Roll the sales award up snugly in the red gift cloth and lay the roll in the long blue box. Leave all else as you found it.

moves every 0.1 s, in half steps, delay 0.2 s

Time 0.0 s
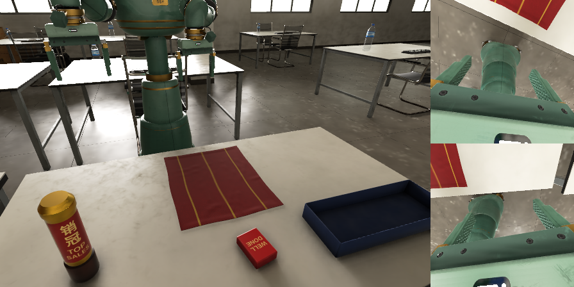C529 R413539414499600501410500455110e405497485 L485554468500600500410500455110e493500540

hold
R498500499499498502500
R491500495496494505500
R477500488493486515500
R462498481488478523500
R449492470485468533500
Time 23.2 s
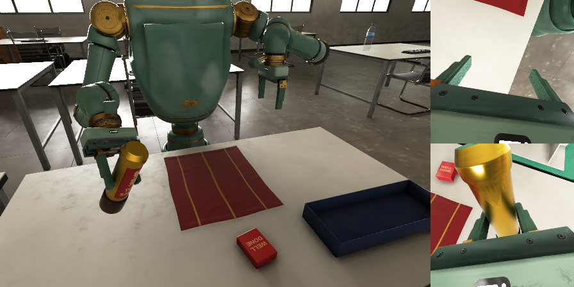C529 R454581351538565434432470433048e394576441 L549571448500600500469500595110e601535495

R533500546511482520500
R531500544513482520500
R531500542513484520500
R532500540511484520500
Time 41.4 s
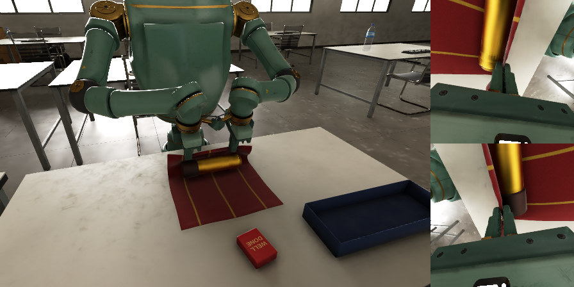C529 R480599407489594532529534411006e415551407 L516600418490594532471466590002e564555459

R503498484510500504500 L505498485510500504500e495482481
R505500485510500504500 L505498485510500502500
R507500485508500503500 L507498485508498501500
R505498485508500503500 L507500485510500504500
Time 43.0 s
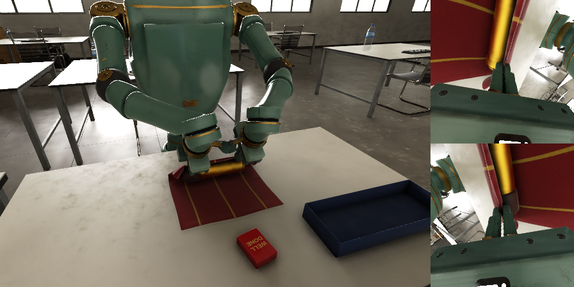C529 R483600395481581555525558423006e435544406 L519600407482581556475441577002e552544444

hold
hold
hold
R500500498498500500515 L500500498498500498514
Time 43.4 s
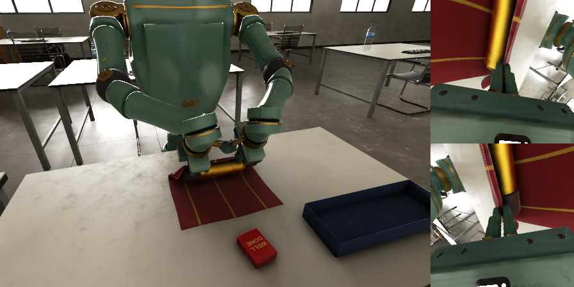C529 R484600395481581555525558423006e435544406 L519600407482581556475441577002e552544444

R501502494496500499512 L501502494494500497516
R503504492494500499500 L502502490494500499500
R504504490492500499508 L504504490494500499508
R504502490492500497500 L504502490492500497500
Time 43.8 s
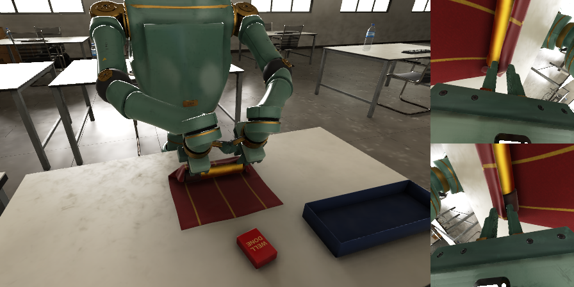C529 R484601394481582553526557422018e435544406 L520601406483582554475443578018e552544444

R502502490494500497508 L503500492492500497508
R502502490494500499500 L503500492492500499500
R505502493492500499500 L503502492494500499500
R503500496 L501502494
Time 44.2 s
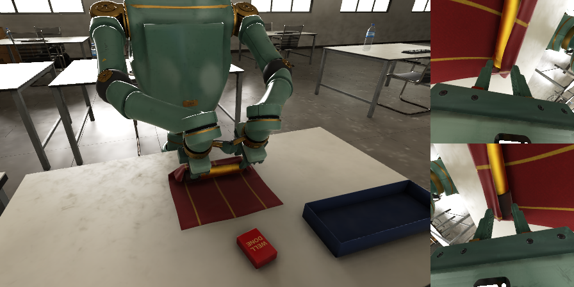C529 R484602392483585549526552419034e435544407 L521601404484585550474448581034e552544444

hold
R500498500
hold
hold
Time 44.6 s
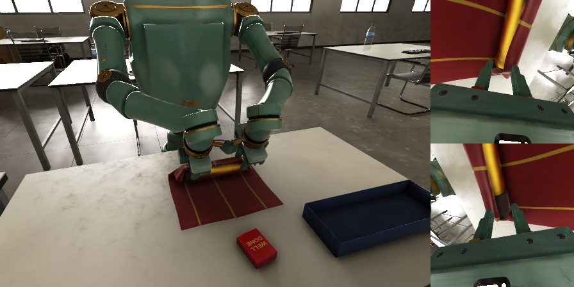C529 R485602391483587547527550417034e435544407 L521602402485586548474449582034e551545445

hold
L500498502
hold
L500498502
hold
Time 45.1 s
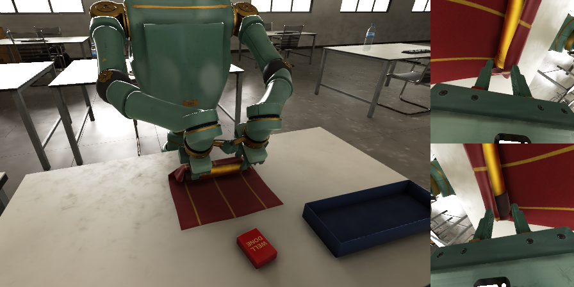C529 R485602391483587547527550417034e435544407 L521602403485586548473449582034e552545445

hold
R500496502498500498504 L498496502496500499504
R499492504494500497513 L495492503492500497513
R501488506489500496500 L493486505489500496500
R503486509485500495512 L493482507487500496512
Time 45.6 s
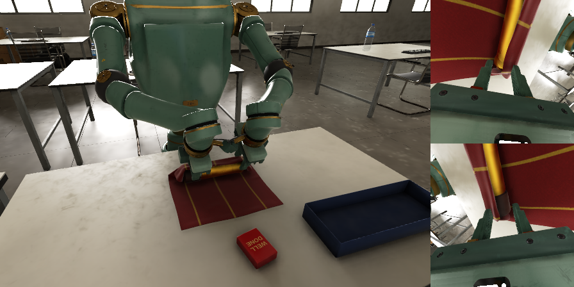C529 R485601391484587546527549417047e434544406 L521601403485587547473451583048e552545445

R500486512483500495500 L494484511483500495500
R497488516481500493510 L493490515481500495510
R495492515479500492500 L493494517479500494500
R493494517479500494510e464518508 L493496517479500494510
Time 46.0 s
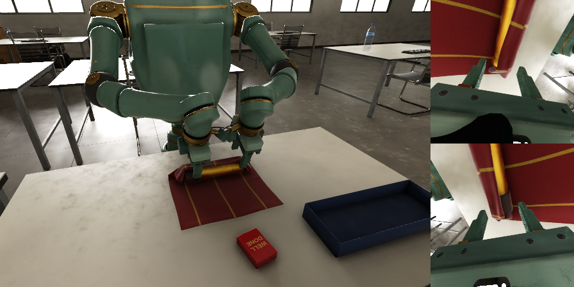C529 R485598393487593535529537412069e428545405 L519598404489593536472463588070e558546448

R493496519479500494500 L495496517479500492500
R495498517479500492509 L495498517479500492509
R495500515479500492500 L493502515479500494500
R496500513479500494500 L496504513479500494500
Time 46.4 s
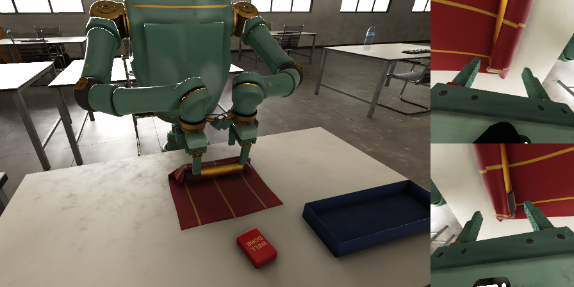C529 R484597397493598519530520407088e419549406 L518597408494598520470479593089e564549454

R496504511481500495500 L498506512479500492500
R498510510481500493503 L498510510479500492503e504524523
R498516510479500492500 L497514508479500494500e501530527
R499522508479500494500 L497520506479500494500
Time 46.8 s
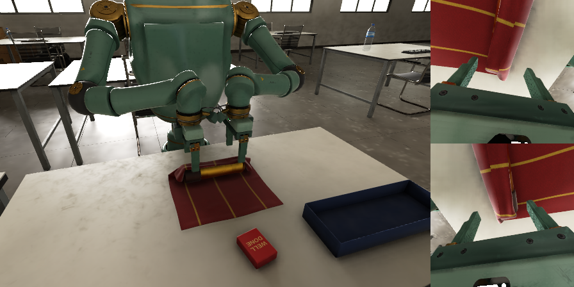C529 R483598399498600503531504405091e414552408 L517598410499600503469497595091e568552459

R500526502479500494500 L499524504479500492500
R500526498479500494500 L500526500479500492500
R501528496481500495500 L500528498481500495500
R501528496483500493500 L501528496485500495500
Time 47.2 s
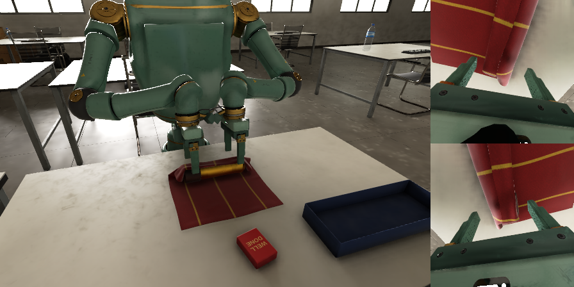C529 R483603400503599487531487406091e410558412 L517603411505599487469513594091e568558465

R500522498487500496500 L501522496489500496500
R500514498492500497500 L500514498490500496500
R500508500496500497500 L500508500
R500502500498500500500
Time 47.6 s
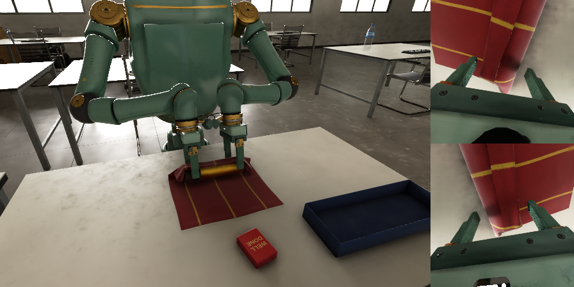C529 R483608400507597476530475408091e408562416 L517608410508597477470524592091e567563469

hold
hold
R500500500489500496500 L500500500488500498500
R500502500479500494497 L502500500479500494497
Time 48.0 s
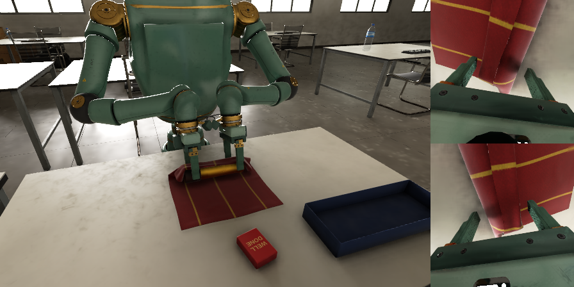C529 R483609399507596475530474408091e407563417 L517609410509597476470526592091e567563470

R500500502479500494500 L502500500479500492500
R500498500481500493497 L500500500481500493497
R500500498483500493500 L500500498483500495500
R500502500485500495497 L500500500487500496497
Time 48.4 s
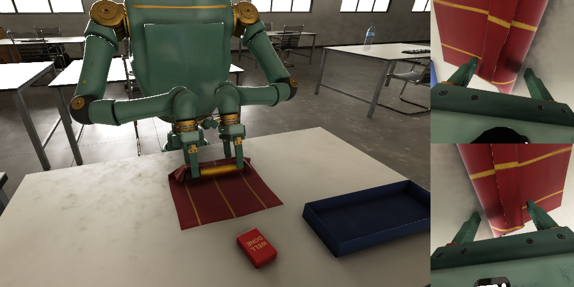C529 R483609399511592462528461413085e405564419 L517609410513592463472539588085e568565473

R500500500486500498500 L500500500487500496500
R500502500489500496497 L500500500487500496497
hold
R500504498498500500497 L500500500498500500497
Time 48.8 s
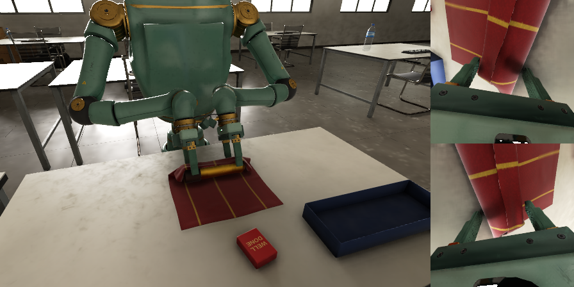C529 R483609399514587452527450418079e403566421 L517609410516587453473550583079e568566476

hold
R500502498498500500497 L500500500500500500497
hold
R500502498498500500497 L500500500500500500497
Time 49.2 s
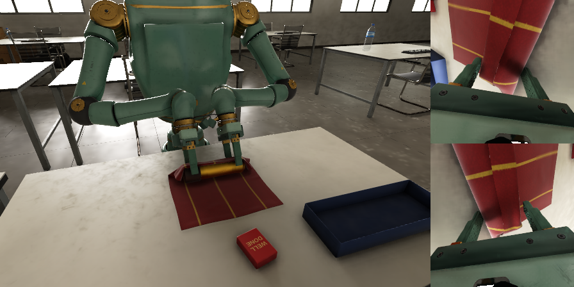C529 R483609399515586451527449418073e403566421 L517609410516586451473551582073e568567476

hold
R500500500500500500497 L500498500500500500497
hold
R500498500500500500497 L500500500500500500497
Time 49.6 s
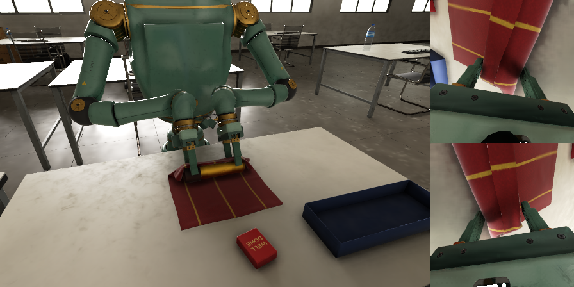C529 R483609399515586451527448419067e403566421 L517609410516586451473551582067e568567476

L500500500
L500500500500500500497
hold
R500500500498500500497 L500498500500500500497
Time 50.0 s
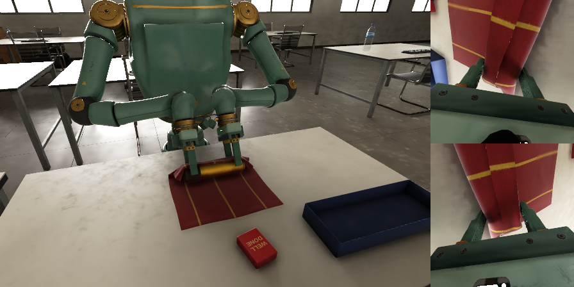C529 R483609399515586451527449418064e403566421 L517609410516586451473551582061e568567476

hold
R500500502500500500497 L500500502500500500497
L500500502
R500498500500500500497 L500500502500500500497
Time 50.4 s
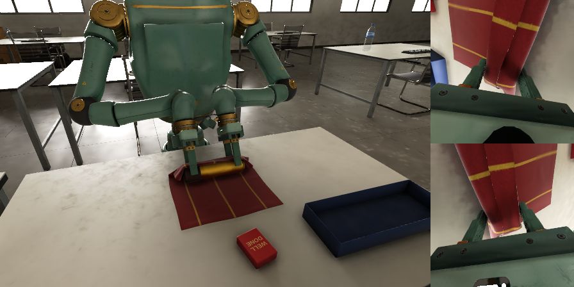C529 R483609399515585450527448419058e403566421 L517609409516586451473551582055e568566476

hold
R500500500500500500497 L500500500
hold
R500500502 L500500500500500500497
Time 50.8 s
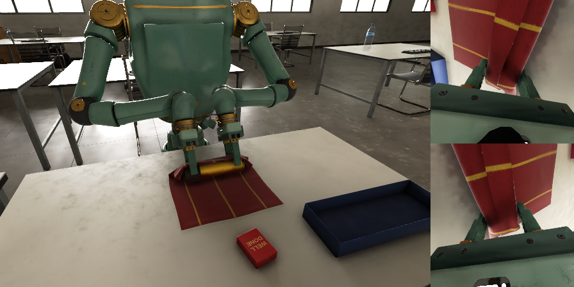C529 R483609399515585450527448419054e403566421 L517609410516586451473551582054e568567476

hold
R500500502500500500497
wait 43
R500500500504500501500 L500498500504500501500
R500498502508500501500 L500498502508500503500
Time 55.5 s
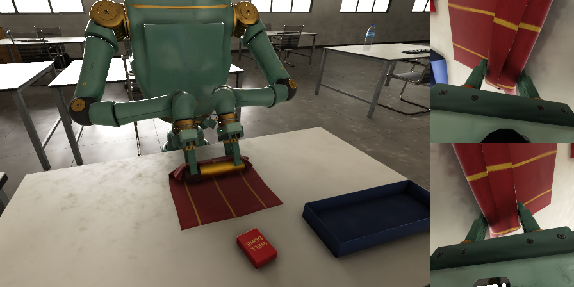C529 R483609399515585450526448419054e403566421 L517609410516586451474551582054e569566476

R499498504513500504500 L500498502511500504500
R499498506517500505500 L499498504517500505500
R497498506521500506500 L497496506521500508500
R497496506525498508500 L497496506525500508500
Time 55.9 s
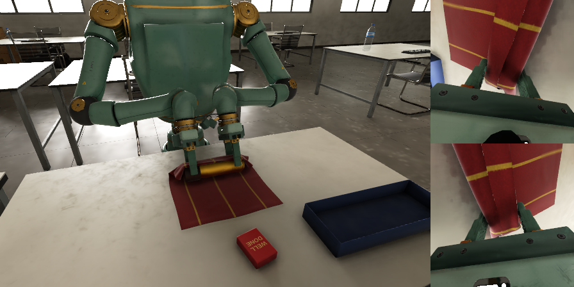C529 R483609400513589457527455415054e404566421 L517609410514589458473545585054e568566476

R499496506527498509500 L499496506525500508500
R499496508527500509500 L499496508525500508500
R497496508525500508500 L497496508525500508500
R497498508525500508500 L497496508525500506500
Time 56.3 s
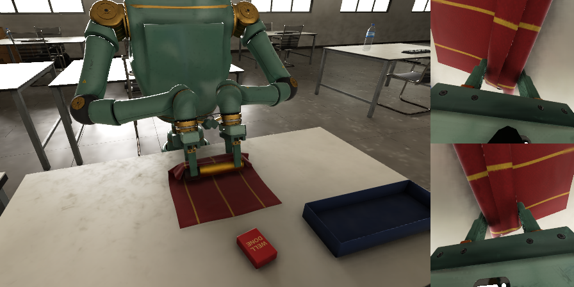C529 R483609401508596474530473408054e406564418 L517609411508596475470526592054e568564472

R499498506525500508500 L499496506527500507500
R499496506527500509500 L499498506527500509500
R497496506527500509500 L499498508525500508500
R497496508525500508500 L499498508525500508500
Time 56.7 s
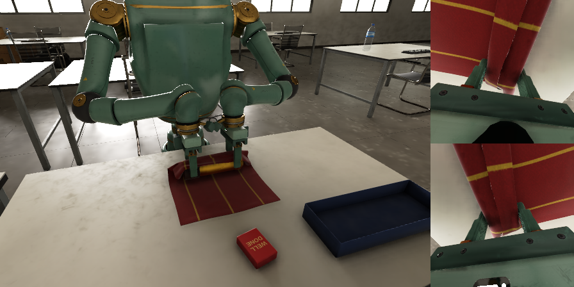C529 R483609402501600493531493405054e410561416 L516609413502600495469506595054e566562467

R497498508525500508500 L499496508525500508500
R497498508525500508500 L499498508525500506500
R497498508525500508500 L499498506525500506500
R497498508525500508500 L499498506527500509500
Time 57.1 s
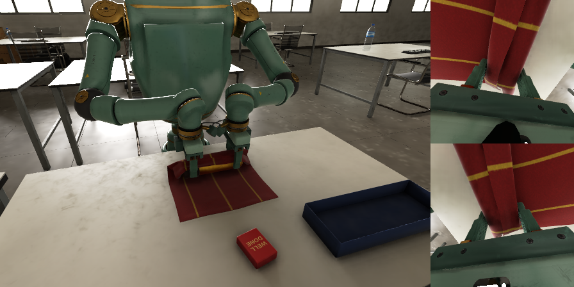C529 R482609403495599514531515406054e414558413 L516609414495599514469485594054e565559463

R497498506527500509500 L499496506527500509500
R497498506527500509500 L499496506525500506500
R497498506525500508500 L499498508525500506500
R497498508525500508500 L499498508525500508500
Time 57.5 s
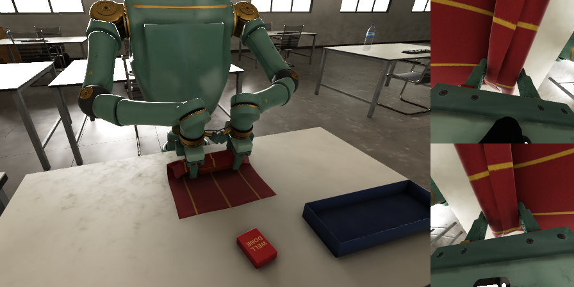C529 R482609405489594533529535411054e418555410 L515609415489594534471465589054e563555458

R497498508525500508500 L499498508525500508500
R497498506525500508500 L499498506525500506500
R497498506521500508500 L499498506523500506500
R497500504517500507500 L499500506519500505500
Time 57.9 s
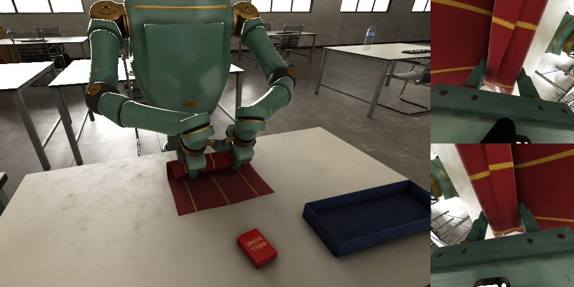C529 R481609406483585551527553420054e424553409 L515609417483584551474446580054e559553453

R497500504513500506500 L499500506513502504500
R500500502510500504500 L499500504508502501500
L500498502504500501500
L500498502
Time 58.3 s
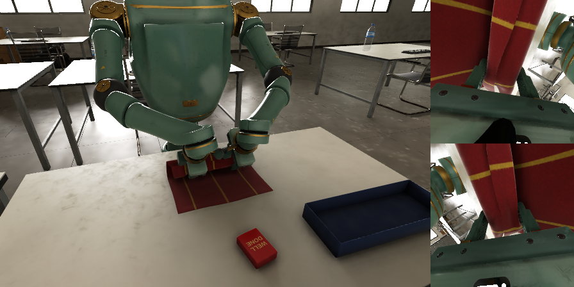C529 R481609407479576561524564427054e430551409 L515609418480576562477435573054e554551449

hold
hold
R498496502500500502508 L500496502500500500508
R498494502500500502517 L498494502500500500517
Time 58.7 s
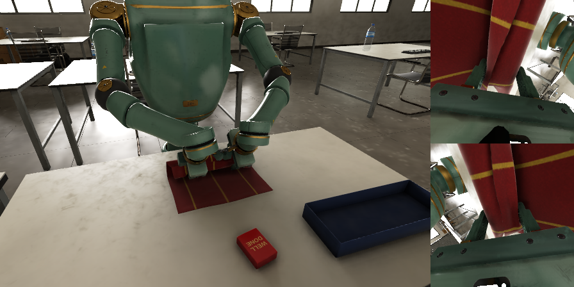C529 R481609407479576562524565428054e432550409 L515609418480576562477435572054e553550449

R500496502498500500500 L500494500
R500498500496502499504 L500496498498500498503
R500494498494502499500 L502492498492500497500
R501496496492500497507 L501494496490500498508e510506510
